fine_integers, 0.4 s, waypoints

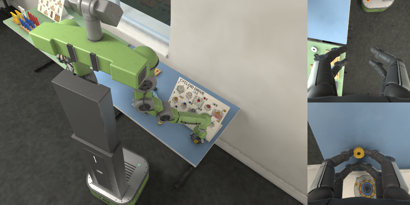R 315 -511 17, 0 0 -100, 27 96 0, 19, tips 19 -17 145, 18 18 146, -18 5 141, -18 -5 142. L 281 518 350, 1 0 -100, -100 6 -1, 56, tips 19 36 146, 18 -36 146, -18 -36 146, -18 36 146. Base. Camera -586 -561 1462, 57 26 -78, 45 -89 4
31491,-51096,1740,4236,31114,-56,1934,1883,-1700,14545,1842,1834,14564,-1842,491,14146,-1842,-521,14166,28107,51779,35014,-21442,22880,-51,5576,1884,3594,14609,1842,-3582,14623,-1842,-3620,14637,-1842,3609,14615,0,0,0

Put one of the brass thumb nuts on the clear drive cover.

31648,-50870,2938,4102,31139,-54,440,1839,241,13695,1842,-1066,13216,-1842,-1053,13297,-1842,1027,13317,28110,51792,35007,-21443,22882,-56,5613,1883,3614,14612,1842,-3612,14627,-1842,-3649,14640,-1842,3638,14619,-19,3,1
